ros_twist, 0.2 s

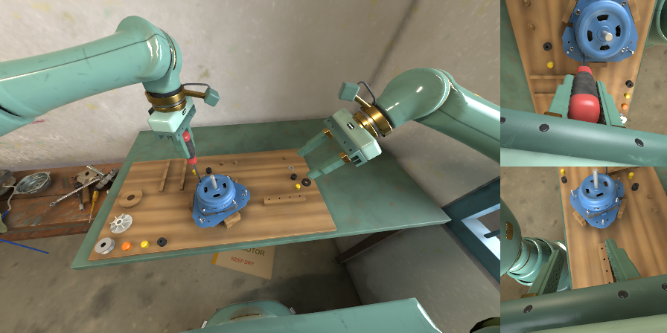R 401 -167 248, -1 71 -71, 100 1 0, 58. L 491 115 235, 1 0 -100, -97 23 -1, 29. Base. Camera 161 -9 526, 65 -7 -75, -11 -99 0

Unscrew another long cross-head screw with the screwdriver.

right_twist: {linear: {x: 0.000, y: 0.000, z: 0.000}, angular: {x: 0.00, y: 0.00, z: 0.00}}
right_gripper: {position: 0.058}
left_twist: {linear: {x: 0.002, y: 0.001, z: -0.005}, angular: {x: 0.01, y: 0.02, z: 0.43}}
left_gripper: {position: 0.000}
cmd_vel: {linear: {x: 0.000, y: 0.000}, angular: {z: 0.00}}
